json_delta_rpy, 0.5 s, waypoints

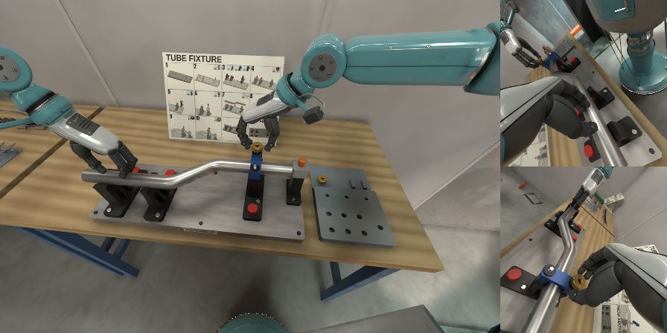R 496 -91 1027, -1 -1 -100, 44 90 -1, 34, tips 15 22 124, 21 71 126, 4 71 125. L 487 250 1009, 4 17 -98, 19 97 17, 30, tips 15 -24 125, 24 -70 125, 6 -69 125. Base. Camera 153 -14 1338, 66 -11 -75, -17 -99 0

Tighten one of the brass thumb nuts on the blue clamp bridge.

{"right": {"position": {"x": 0.2, "y": 1.1, "z": -1.2}, "rotation": {"roll": 0.3, "pitch": 0.0, "yaw": 55.8}, "thumb": {"thumb_x": -0.6, "thumb_y": -0.5, "thumb_z": 0.0}, "index": {"index_x": 0.0, "index_y": 0.1, "index_z": 0.0}, "middle": {"middle_x": 0.0, "middle_y": 0.3, "middle_z": 0.4}}, "left": {"position": {"x": 0.9, "y": 0.4, "z": -4.1}, "rotation": {"roll": 0.3, "pitch": -0.1, "yaw": 0.1}, "grip": 0.34, "thumb": {"thumb_x": 0.0, "thumb_y": -0.1, "thumb_z": 0.0}, "index": {"index_x": 0.0, "index_y": -4.9, "index_z": 2.0}, "middle": {"middle_x": 0.2, "middle_y": -0.6, "middle_z": 0.6}}, "base": {"forward": 0.0, "left": 0.1, "turn_left": 0.0}}
